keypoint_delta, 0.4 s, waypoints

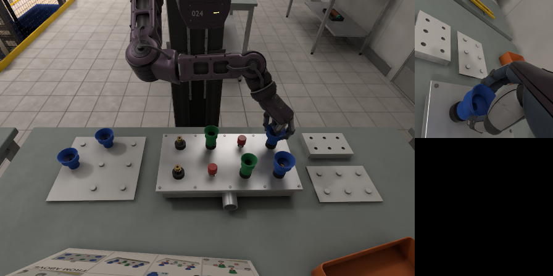R 205 461 450, 1 100 -8, 84 -5 -55, 35, tips 13 16 104, 21 63 105, 5 63 106, -9 36 47, -18 35 43. Base. Camera 583, 2 74 67, 100 -3 0

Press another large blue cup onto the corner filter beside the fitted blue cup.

R500512501513500492487502509t503530491i497485497m500484494r500499500l500500500 B500499499
